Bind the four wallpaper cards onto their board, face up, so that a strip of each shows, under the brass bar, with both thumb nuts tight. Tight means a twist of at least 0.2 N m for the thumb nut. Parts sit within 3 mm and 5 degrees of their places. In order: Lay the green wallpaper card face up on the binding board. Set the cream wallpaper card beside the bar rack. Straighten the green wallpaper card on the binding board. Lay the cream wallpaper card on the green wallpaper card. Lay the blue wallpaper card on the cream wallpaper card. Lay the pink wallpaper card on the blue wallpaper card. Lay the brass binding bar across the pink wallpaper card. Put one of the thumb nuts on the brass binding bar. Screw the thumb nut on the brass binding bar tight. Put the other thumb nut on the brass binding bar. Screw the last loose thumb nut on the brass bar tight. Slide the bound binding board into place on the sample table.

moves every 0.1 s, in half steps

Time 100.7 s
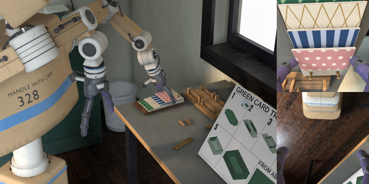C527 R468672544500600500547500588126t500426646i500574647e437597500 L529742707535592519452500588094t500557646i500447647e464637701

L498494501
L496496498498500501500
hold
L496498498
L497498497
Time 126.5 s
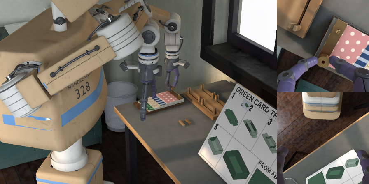C527 R506672566500600500525500597126t500426646i500574647e486597516 L535736721500600500445500416020t500519646i500483646e488638712

Lt500502500i500498500
Lt500504500i500496500
Lt500507500i500491499
Li500492500
Lt500503500i500495500
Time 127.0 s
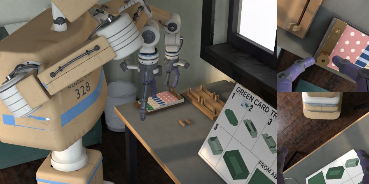C527 R506672566500600500525500597126t500426646i500574647e486597516 L535736721500600500445500416035t500527646i500475646e488638712

hold
hold
L497498500500496500500t500496500i500504500
L496500501498492501500
L496500501500492500500t500496500i500505500
Lt500496500i500504500
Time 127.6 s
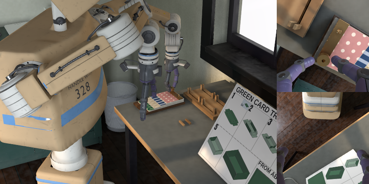C527 R506672566500600500525500597126t500426646i500574647e486597516 L534737721500600499449499414030t500523646i500477646e489638711

Lt500496500i500504500
L497496497t500496500i500504500
Lt500501500i500504500
Li500504500
L499496498500506500500t500497499i500502499
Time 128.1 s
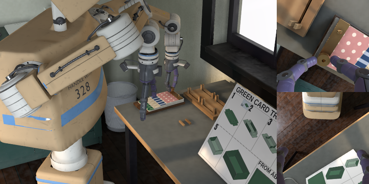C527 R506672566500600500525500597126t500426646i500574647e486597516 L534737721500600500449500414024t500522646i500482647e488638712

L497496497500528500500t500493498i500507497
L497496497500554500500t500489497i500512495
L499496498500584500500t500490497i500514495
L499496498500606500500
L499496498500616500500t500491497
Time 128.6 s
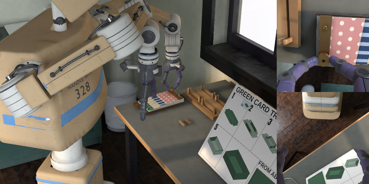C527 R506672566500600500525500597126t500426646i500574647e486597516 L535737721500600499416500445019t500519646i500484646e489638711

L499496498500616500500
L499496498500618500500
L499496498500618500500
L497496497500616500500
L497496497502618499500
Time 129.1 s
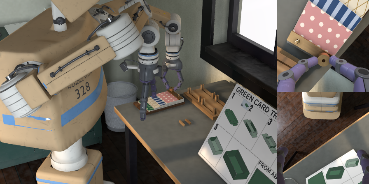C527 R506672566500600500525500597126t500426646i500574647e486597516 L535737720499600500415499553019t500519646i500484646e489638711

L497496497502616499500
L499496496500618500500
L499496496500618500500
L499496496500618500500
L497496497500618500500
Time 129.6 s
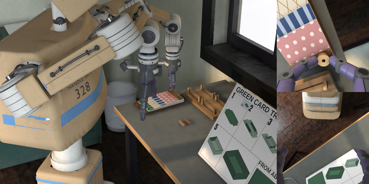C527 R506672566500600500525500597126t500426646i500574647e486597516 L535737719500600500503500600019t500519646i500484646e489638711

L497496497500618500500
L496496495500618500500
L496496495502616499500
L495496497500616500500
L494496500500616500500
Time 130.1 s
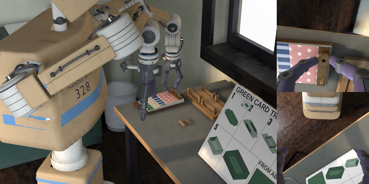C527 R506672566500600500525500597126t500426646i500574647e486597516 L534737719500600501588499548019t500519646i500484646e489638711

L494496500500618500500
L493496498500618500500
L494496500500616500500
L494496500500616500500
L496496501500618500500
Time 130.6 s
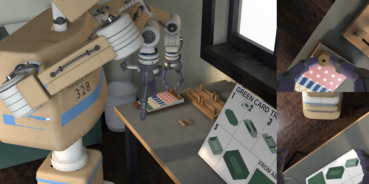C527 R506672566500600500525500597126t500426646i500574647e486597515 L533737720501600500585500447019t500519646i500484646e488638712

L497496500500616500500e507498496
L497496500500618500500e509496498
L497496500500610500500e507496496
L497496500500570500500
L497496500500528500500
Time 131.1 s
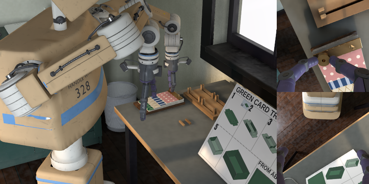C527 R506672566500600500525500597126t500426646i500574647e486597516 L534737720500600499510499401019t500519646i500484646e489637711

hold
hold
hold
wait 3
Li500511496e502510499
Lt500495498i500505498
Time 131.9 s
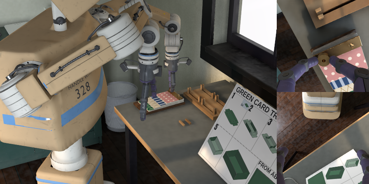C527 R506672566500600500525500597126t500426646i500574647e486597516 L534737721500600499508499400019t500519646i500484646e489637711

L496494498500494500500t500501500i500499500
L496494498500474500500t500502500i500498500
L497494497500452500500t500504500i500496500
L499494498500422500500t500506500i500493500
L500494497500396500500i500493500
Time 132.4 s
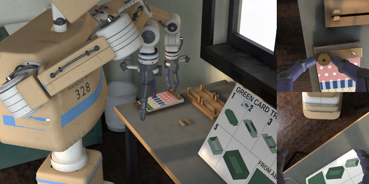C527 R506672566500600500525500597126t500426646i500574647e486597516 L533737720500600499549499413031t500526646i500478646e488638712

L502494496502384499500t500502500
L500494497502386499500
L499496498500384500500
L496498498500380500500
L497498497500382500500
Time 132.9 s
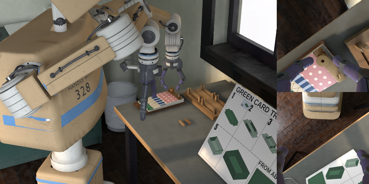C527 R506672566500600500525500597126t500426646i500574647e486597516 L534737719501600501600500498035t500527646i500475646e488638712

L499496498500382500500
L497496500500384500500
L497496500500384500500
L497496500500382500500
L497496497500384500500
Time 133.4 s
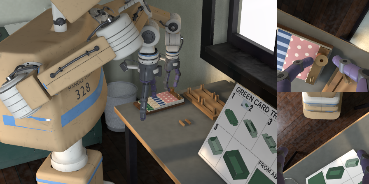C527 R506672566500600500525500597126t500426646i500574647e486597516 L534736719500600501552500586035t500527646i500475646e489639711

L497496497500384500500
L497496500500384500500
L497496500500382500500
L497496497500384500500
L497496497502382499500
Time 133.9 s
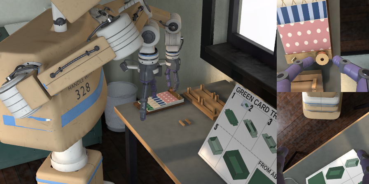C527 R506672566500600500525500597126t500426646i500574647e486597516 L535736720499600500452499588035t500527646i500475646e488639711

L496498498502382499500
L499498498500384500500
L497496497500382500500
L497496497500384500500
L496496498500384500500
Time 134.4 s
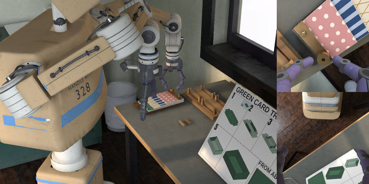C527 R506672566500600500525500597126t500426646i500574647e486597516 L535737720499600500400499503035t500527646i500475646e488639711

L497496500500382500500
L497496500502382499500
L497496497502382499500
L497496497499390498500
L496496498499420498500
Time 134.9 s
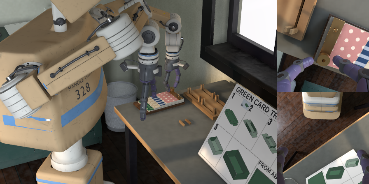C527 R506672566500600500525500597126t500426646i500574647e486597516 L535737721500600499444499417035t500527646i500475646e488640712

L497496500500454500500
L499496498500474500500
L497498497500478500500
L496496498502480499500
L496496498502480499500
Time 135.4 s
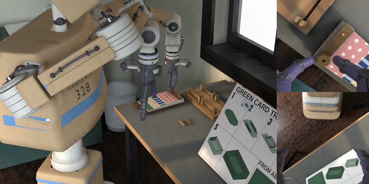C527 R506672566500600500525500597126t500426646i500574647e486597516 L535737721500600499464499407035t500527646i500475646e488640712

L499496498500478500500
L497496497500478500500
L497496497500480500500
L499496498500480500500
L499496498500482500500
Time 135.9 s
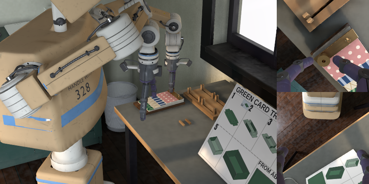C527 R506672566500600500525500597126t500426646i500574647e486597516 L535737721500600499484499401035t500527646i500475646e488640711

L496496498
L496496498500496500500
hold
hold
L497498497t500495500i500504500
L497500497e502514496
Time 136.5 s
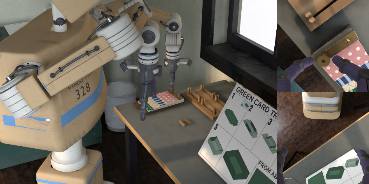C527 R506672566500600500525500597126t500426646i500574647e486597516 L535737720500600499487499401034t500525646i500475646e488640711

Lt500495500
Lt500495500i500504500
Lt500495500
Lt500501500i500504501
Lt500501500i500504501
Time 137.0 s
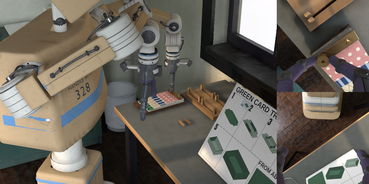C527 R506672566500600500525500597126t500426646i500574647e486597516 L535737720500600499487499401023t500520646i500481647e488641711

Li500504501
L496498498500504500500i500506500
L497498497500528500500t500496499i500505498
L497496497500556500500t500493498i500509496
L497496497500588500500t500489496i500514493
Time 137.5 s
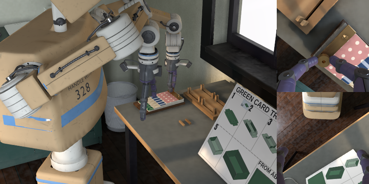C527 R506672566500600500525500597126t500426646i500574647e486597516 L535737721499600499461499408019t500520646i500484647e488641711

L495496497499610498500
L495496497499622498500t500489496i500515494
L495496497500626500500
L495496497500624500500t500490497
L495496497500624500500
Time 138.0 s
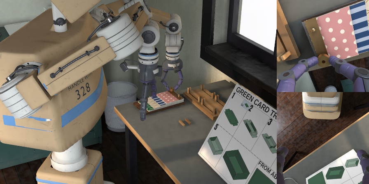C527 R506672566500600500525500597126t500426646i500574647e486597516 L535737720499600499402499480018t500519646i500484646e488641711

L496496498500626500500
L494496500500626500500
L494496500500624500500
L494498500499626498500
L496498501499624498500
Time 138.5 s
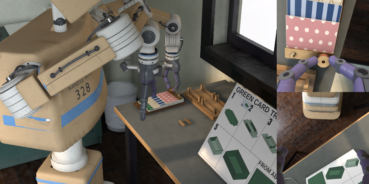C527 R506672566500600500525500597126t500426646i500574647e486597516 L535737719499600500448500585018t500518646i500484646e488640712

L496496501500626500500
L497496500502626499500
L497496500502624499500
L497496500500628500500
L497498500500624500500
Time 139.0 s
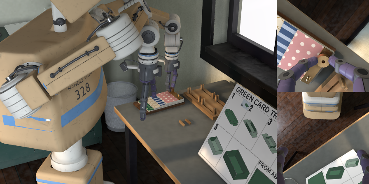C527 R506672566500600500525500597126t500426646i500574647e486597516 L534737719499600500553500585018t500518646i500484647e488640712

L497498500500626500500
L499496498499626498500
L499498498500626500500
L499498498500624500500
L499496498500624500500
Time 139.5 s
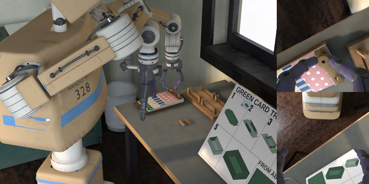C527 R506672566500600500525500597126t500426646i500574647e486597516 L533737720500600500599500489018t500518646i500484646e488640712

L499496498499626498500
L500496497499624498500
L499496496499626498500
L499498496500626500500
L499498496500616500500
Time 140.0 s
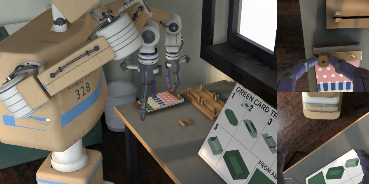C527 R506672566500600500525500597126t500426646i500574647e486597516 L534737720500600499534500406018t500518646i500484646e488641711

L497498497500574500500
L497498497499530498500
hold
hold
Lt500493497i500511496
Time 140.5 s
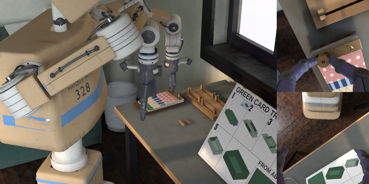C527 R506672566500600500525500597126t500426646i500574647e486597516 L534737720500600499512499401018t500518646i500484646e488640711

L497496497500494500500t500498499i500504499
L497496497500474500500t500501500i500499500
L497494497502450499500t500503500i500497500
L496494498502420499500t500505500i500496500
L496494498500394500500t500506500i500493499
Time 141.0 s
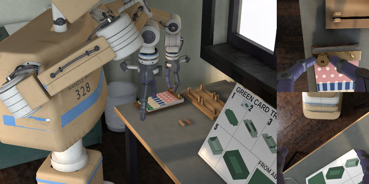C527 R506672566500600500525500597126t500426646i500574647e486597516 L534737720501600500553499415027t500522646i500479647e488640712

L497494500500380500500
L497496500500378500500i500496500
L497498500500376500500i500499500
L496496498500376500500
L496496498501378502500
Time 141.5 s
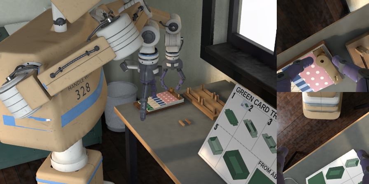C527 R506672566500600500525500597126t500426646i500574647e486597516 L534737719500600500600500507035t500526646i500475646e488641712

L497494497501380502500
L497496497500378500500
L496498498500378500500
L496496498500380500500
L496496498500380500500e504498499
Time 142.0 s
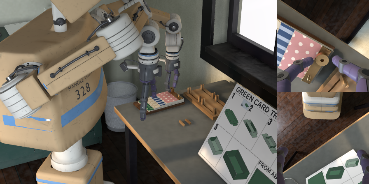C527 R506672566500600500525500597126t500426646i500574647e486597516 L535737719499600500540500592035t500526646i500475646e488641711

L497496497500378500500
L499496498500378500500
L496496498501376502500
L496496498500380500500
L496496498500378500500
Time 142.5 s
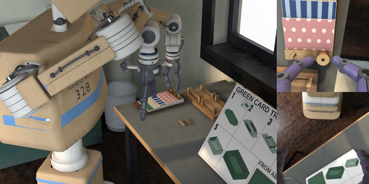C527 R506672566500600500525500597126t500426646i500574647e486597516 L535737719499600500437500578035t500526646i500475646e488641711

L497496500500378500500
L496496498500378500500
L496496498500378500500
L496496498500378500500
L496498498500378500500
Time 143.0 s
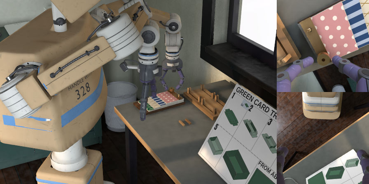C527 R506672566500600500525500597126t500426646i500574647e486597516 L535737720499600499402499481035t500526646i500475646e488641712

L497498497500376500500
L499496498501378502500
L499496498501378502500
L497498497502386499500
L496498498502426499500
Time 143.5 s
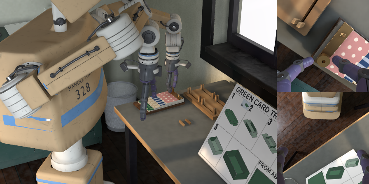C527 R506672566500600500525500597126t500426646i500574647e486597516 L535737721500600499466499406035t500526646i500475646e488642711

L496496498500470500500
L497496497500494500500
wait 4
L496496498
hold
hold
L495498497t500496500i500504500
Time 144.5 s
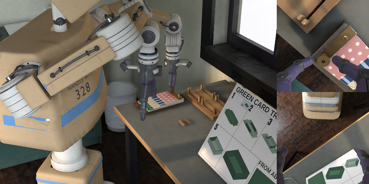C527 R506672566500600500525500597126t500426646i500574647e486597516 L534737720500600499472499404035t500526646i500475646e488642711

L493498498
Lt500496500i500504500
Lt500496500i500504500
Lt500496500i500504500
Lt500496500i500504500
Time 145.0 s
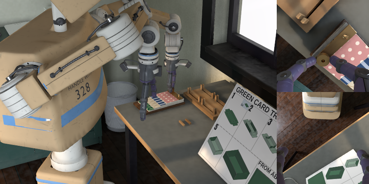C527 R506672566500600500525500597126t500426646i500574647e486597516 L534737720500600499472499404023t500520646i500481646e488641712

Lt500501500i500504500
Lt500498499i500503499
L497498500500504500500t500493498i500508497
L497498497500528500500t500489496i500513495
L499496498500556500500
L499496498499586498500t500490496i500513495
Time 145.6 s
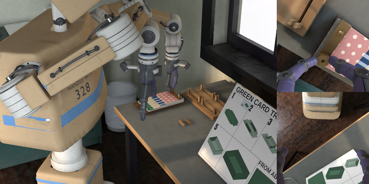C527 R506672566500600500525500597126t500426646i500574647e486597516 L534737720499600499448499415019t500518646i500483646e488642711

L499496498499608498500t500490497
L499496498500620497500
L499496498502622499500
L499496498500622500500
L499496498500622500500
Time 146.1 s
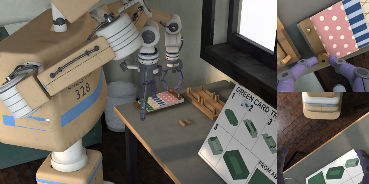C527 R506672566500600500525500597126t500426646i500574647e486597516 L535737720499600499400499493019t500518646i500483646e488642711

L499496498500620500500
L499496498500620500500
L497496497500620500500
L497496497499622498500
L497496497499620498500
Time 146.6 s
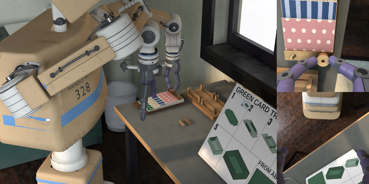C527 R506672566500600500525500597126t500426646i500574647e486597516 L535738719499600500447500585019t500518646i500483646e488641711

L497496497502622499500
L497496497502624499500
L497496497500624500500
L497496497500622500500
L497496497500620500500
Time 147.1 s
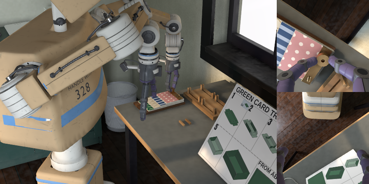C527 R506672566500600500525500597126t500426646i500574647e486597516 L535738719500600501559500581019t500518646i500483646e488641711

L495496497500624500500
L495498497500622500500
L495496497500620500500
L495496497500622500500
L495496497499624498500
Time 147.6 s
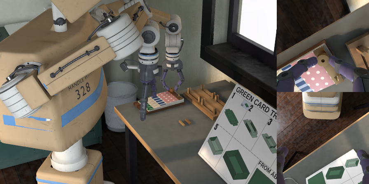C527 R506672566500600500525500597126t500426646i500574647e486597516 L534738719500600500599500486019t500518646i500483646e488641711

L496496498499622498500
L496496498500620500500
L496496498500620500500
L496496498500622500500
L496496498500614500500
